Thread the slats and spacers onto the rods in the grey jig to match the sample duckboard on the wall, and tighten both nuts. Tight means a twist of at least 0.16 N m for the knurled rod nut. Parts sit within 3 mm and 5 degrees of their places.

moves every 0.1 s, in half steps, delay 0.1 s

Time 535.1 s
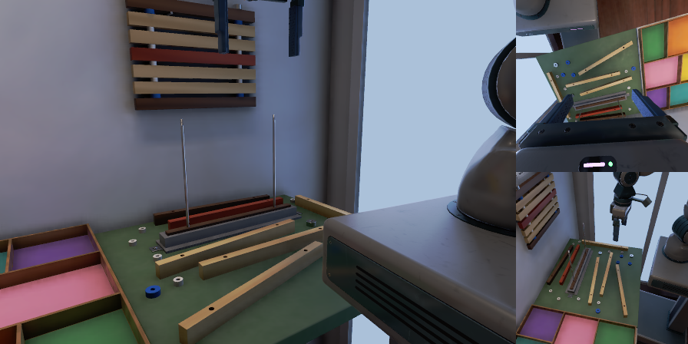C512 R500484390500600500409500458110e575401351

hold
B495500504
B484500512
B474500519
B474500520
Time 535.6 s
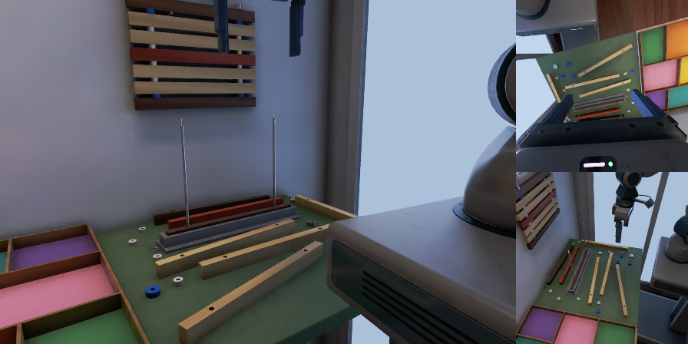C512 R501484382500600500410500455110e577401345

B486500512
hold
hold
hold
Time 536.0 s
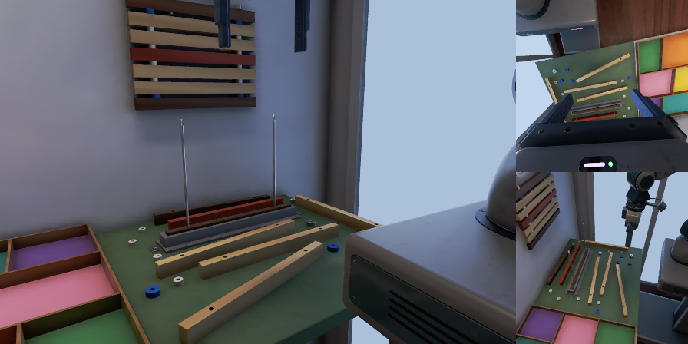C512 R501485377500600500412500453110e579401342

hold
hold
hold
hold
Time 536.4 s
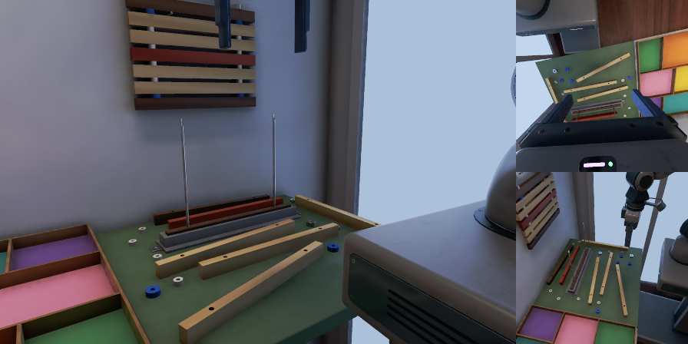C512 R502484377500600500411500454110e579401342

hold
R490516502497506497460
R479538502492512495460
R466562500485520495460
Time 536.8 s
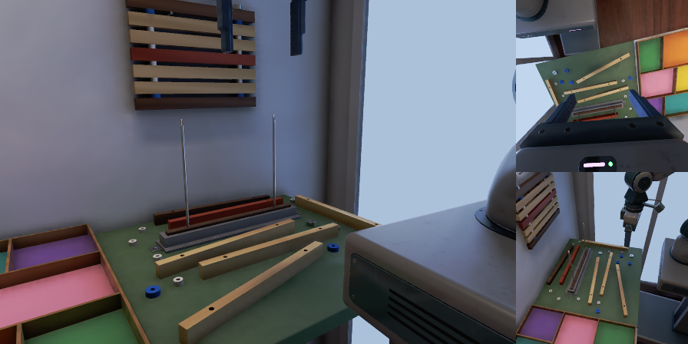C512 R499490377503600496409501459070e574401344

R459580499481526495468
R454588496480528493500
R450590498478528493500
R452588497477530496500
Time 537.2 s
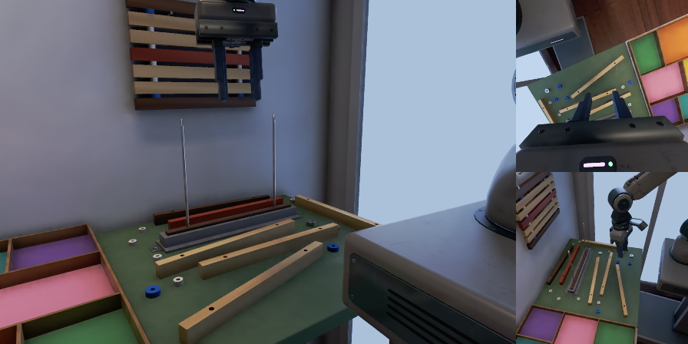C512 R488509376505598479402501480038e556406354

R454588496478530498500
R454588496478530500500
R452588497478528500500
R450586498477528500500
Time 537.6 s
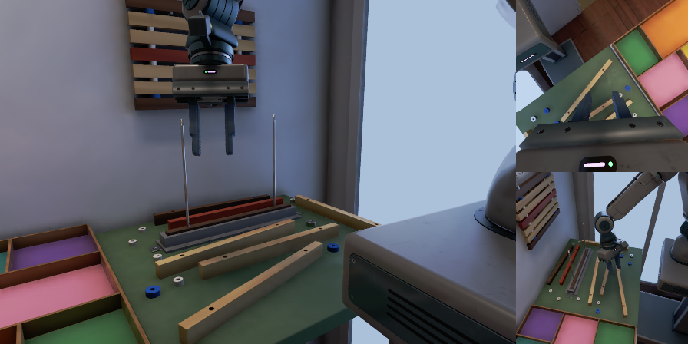C512 R479526376501593464400501499038e539415365

R445586497477530502500
R445588497478530504500
R446588499479530506500
R442588501477530507500
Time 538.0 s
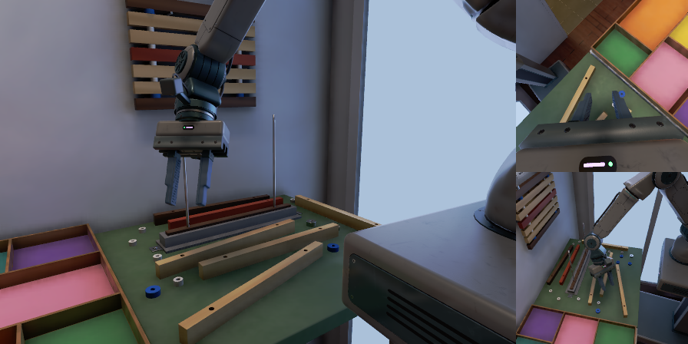C512 R466548375488585448403501524038e526429378

R442586499478528509500
R449578501482526509500
R460562501484524508500
R470542501488518507500
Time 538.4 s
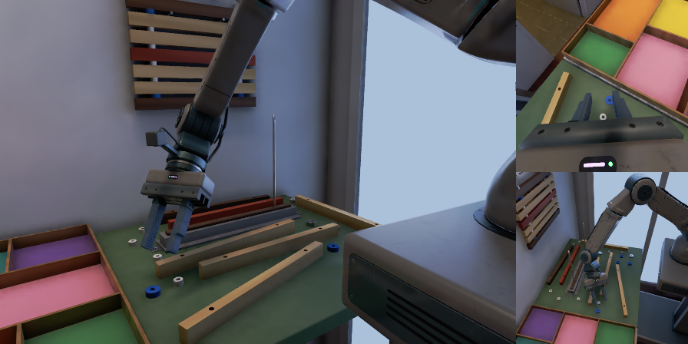C512 R456562375475577441408501539038e519446390

R480526503493512505500
R490512502
hold
hold
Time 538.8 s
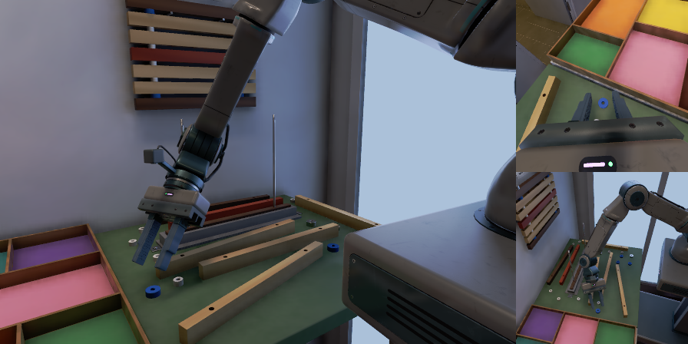C512 R454566375471574440410500544038e519450393

hold
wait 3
R499514498
R500530496
R500534496
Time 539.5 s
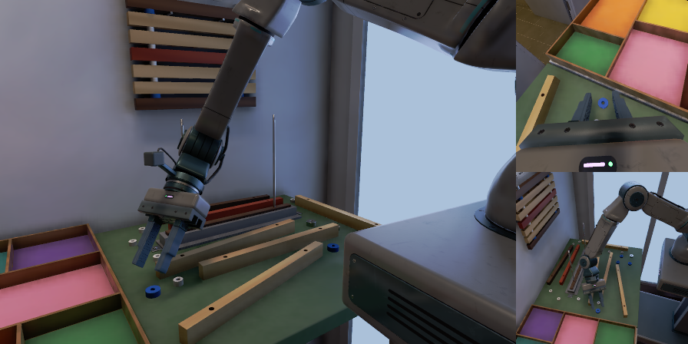C512 R454569375471575440410500544038e518452394

R501532497
R501526497
R500522500
R500516500
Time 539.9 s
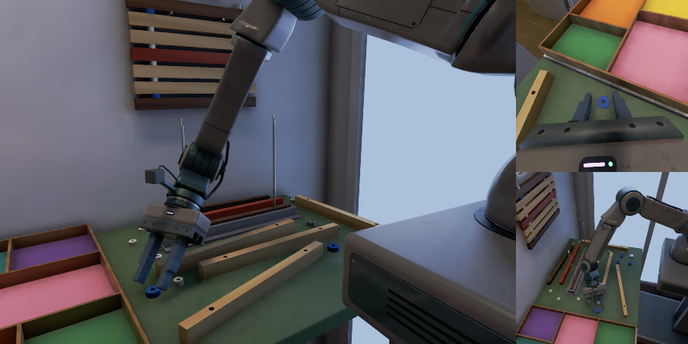C512 R454576374471574440410500544038e516456395

R502514499
R502510499
R500506500
hold
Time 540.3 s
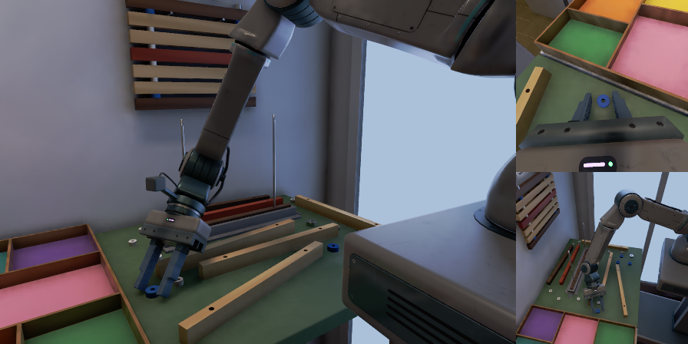C512 R454577374471574440410500544038e516458396

hold
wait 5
R500500500500500500481
hold
hold
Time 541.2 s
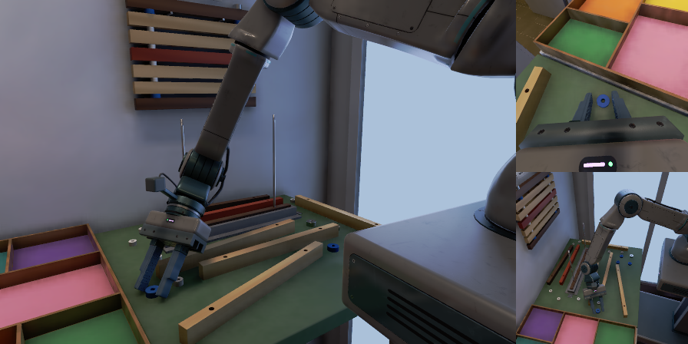C512 R454577374471575440410500544023e516458396

hold
R500488500
R500468500
R502444510500504500500
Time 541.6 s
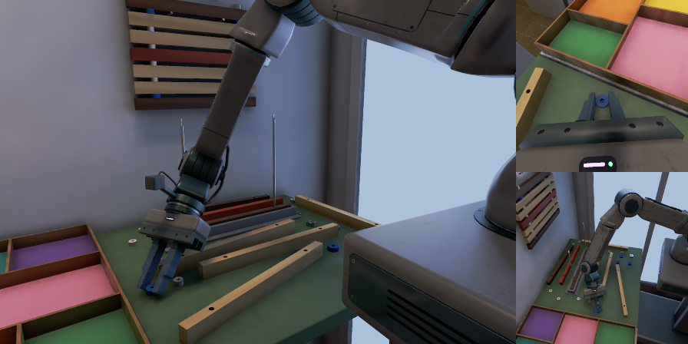C512 R454573374470575440410500545023e516456395

R503420525500512500500
R508408542500518500500e541428484
R513408555500524500500e546430486
R513412561498528501500e550436489
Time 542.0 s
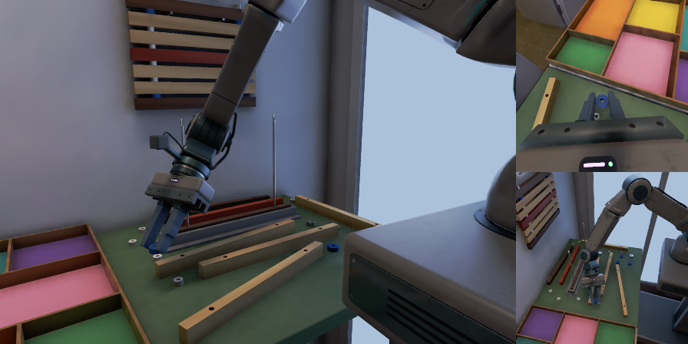C512 R455556383463575445417500556023e525441392

R513414566498528501500
R513414566500528500500
R514414565500528500500
R515416567500528500500
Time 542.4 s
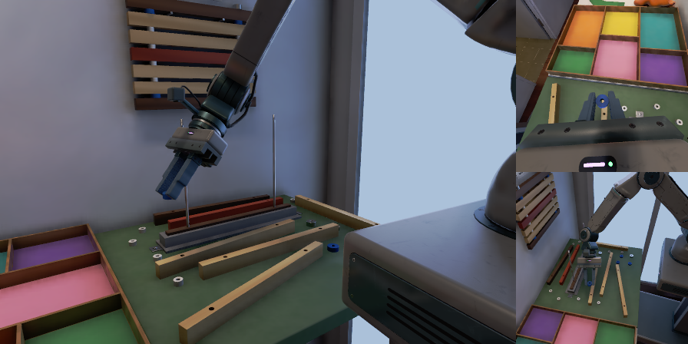C512 R458535399450574455433500574023e536429388

R515420571500528500500
R515424578500528500500
R516428582500528500500
R517430583500528500500
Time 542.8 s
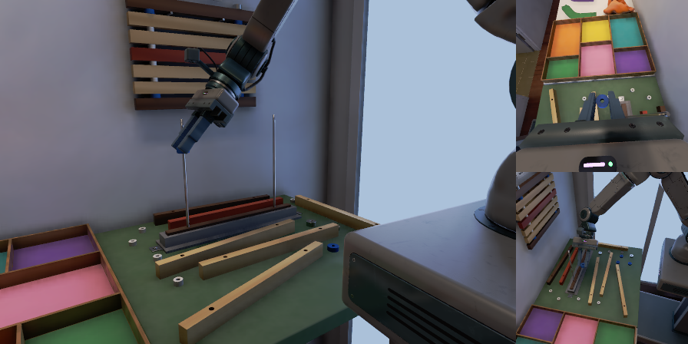C512 R461520414443574465448500585023e544421385

R521434586500528500500
R517444577500524500500
R511458562500520500500
R500472539500514500500
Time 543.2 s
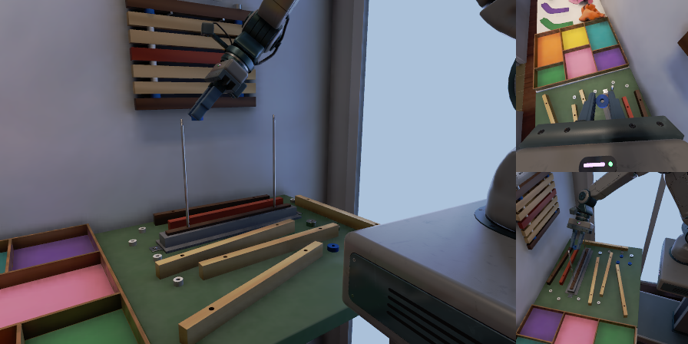C512 R465507432437574477466500594023e548419384

R487486516501508502500
R484496502
R489498498
hold
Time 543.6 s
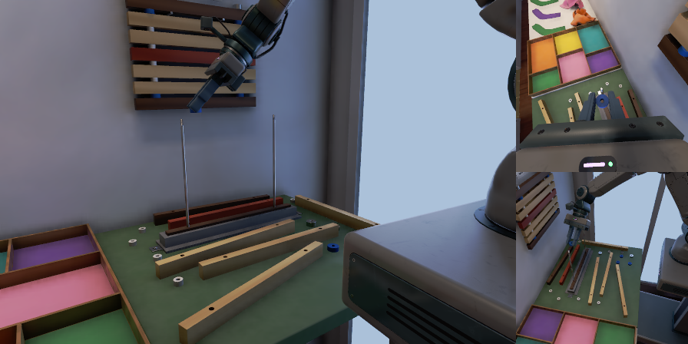C512 R463506432436574478468500595023e548419384

R500500500
hold
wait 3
R492500497
R482502492
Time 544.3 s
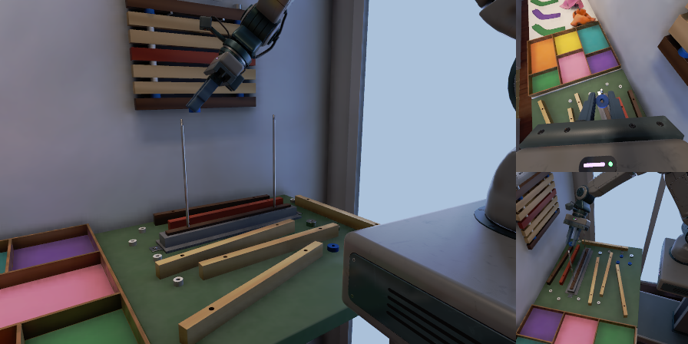C512 R462506432436574478468500595023e547419384

R477504490
R477504490
R482506492
R488506496
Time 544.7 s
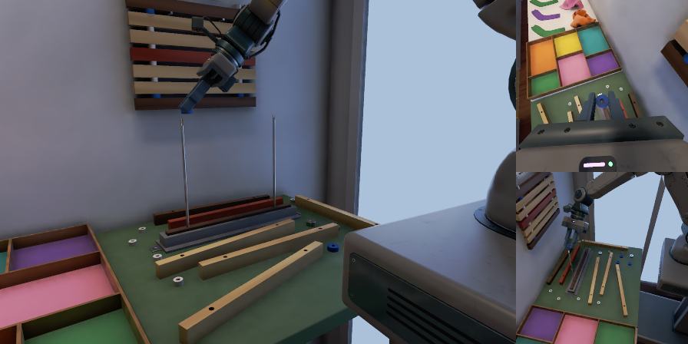C512 R458507430436574478467500595023e545420384

R494502500
hold
R500500500
hold
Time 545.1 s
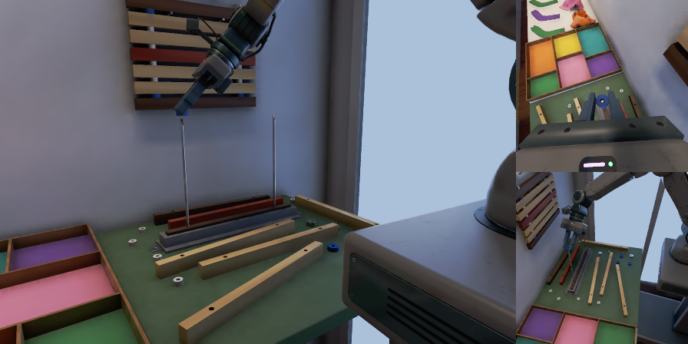C512 R456507430436574478468500595023e544421384

hold
R500502500
R500506500
R500508500
R500508500
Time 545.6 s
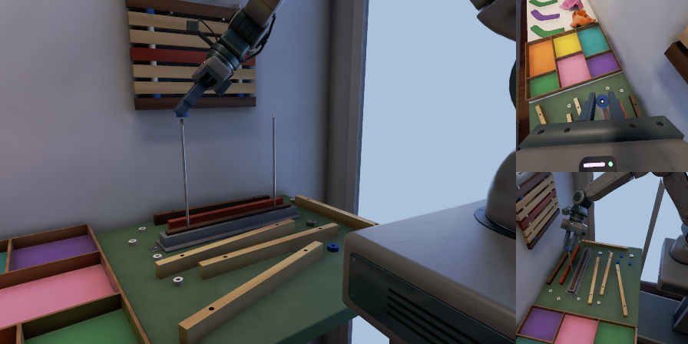C512 R456509430436574478468500595023e544421385

R500508500
R500510500
hold
hold
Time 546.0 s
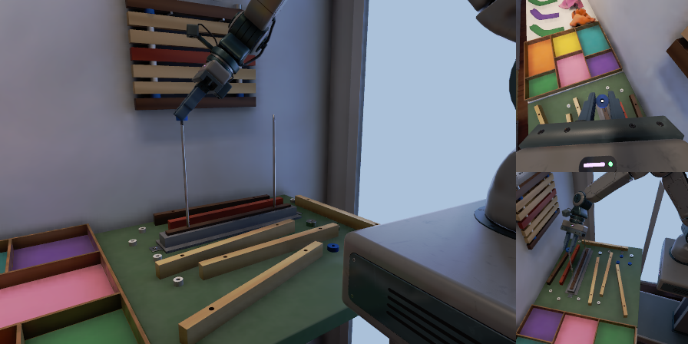C512 R456510430436574478468500595023e544422385

hold
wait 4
R500520500
R500544500
R497570499
